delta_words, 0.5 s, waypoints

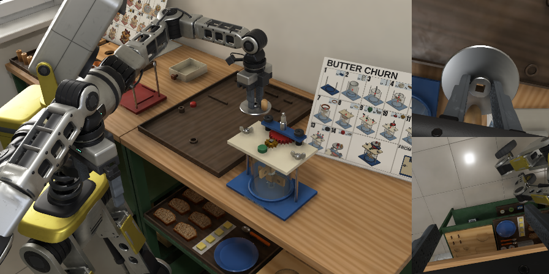R -259 638 747, 0 100 0, -71 0 70, 110. L 97 819 1325, 0 100 0, 72 0 69, 27. Base. Camera 970, -4 58 81, 100 7 0

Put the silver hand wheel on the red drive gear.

R right 0 L right 28 up 120 near 121 ccw 2 close 27 B500500500
